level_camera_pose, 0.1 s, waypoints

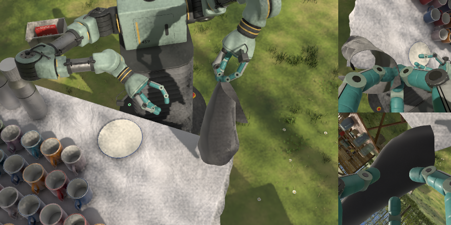R -84 1020 710, 71 47 -53, 38 38 85, 45, tips 0 -30 147, 27 15 147, -27 16 147. L 113 785 644, -42 85 -32, -81 -51 -29, 0, tips 0 6 144, 1 -6 144, -7 0 144. Camera 1278, -4 83 56, 100 5 0
R479755427571547447538538585045t500500500i500500500m500500500 L528696411458585468419449471000t500500500i500500500m500500500

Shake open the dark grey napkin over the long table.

R479755427571547447538537584046 L528696411464587468431452446029t500479485i475519474m530513475
